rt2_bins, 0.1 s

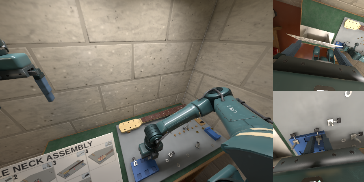R 299 -184 45, 0 0 -100, -1 -100 0, 26. L 414 184 448, 0 0 -100, 0 -100 0, 110. Base. Head -22 32. Camera 112 -34 608, 79 -32 -53, -37 -93 0

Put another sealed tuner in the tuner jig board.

0 129 128 132 129 127 128 176 128 128 128 128 128 128 0 128 128 128 128 128
